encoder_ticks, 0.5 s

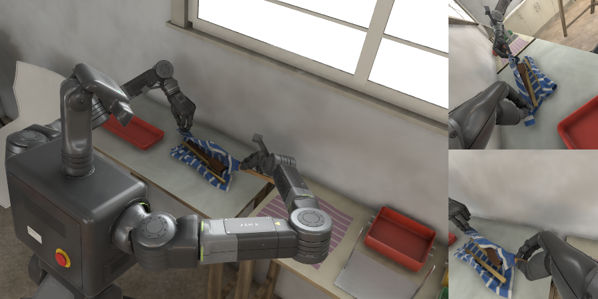R joints 104 53 -106 97 106 -28 43, 574 -134 854, -15 67 -72, 99 12 -10, 0, tips 17 38 123, 24 54 125, 6 54 125, -11 44 56, -22 42 51. L joints 80 24 -44 49 92 -96 -76, 619 175 835, 0 -7 -100, 10 99 -7, 0, tips 13 -45 124, 25 -51 126, 7 -55 127, -10 -43 56, -22 -42 51. Torso joints 181. Base. Camera -319 -608 1757, 65 41 -64, 58 -81 7
3230,2655,841,3149,3258,1731,2538,0,17,38,123,24,54,125,6,54,125,-11,44,56,-22,42,51,2959,2319,1544,2608,3091,961,1186,0,13,-45,124,25,-51,126,7,-55,127,-10,-43,56,-22,-42,51,181,0,0,2048

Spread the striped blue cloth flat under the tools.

3230,2661,844,3147,3264,1726,2528,0,10,73,103,19,35,115,5,36,115,-11,44,55,-21,41,51,2960,2322,1543,2606,3087,960,1184,0,20,-83,101,17,-28,114,4,-30,112,-10,-42,56,-22,-42,51,181,0,0,2048
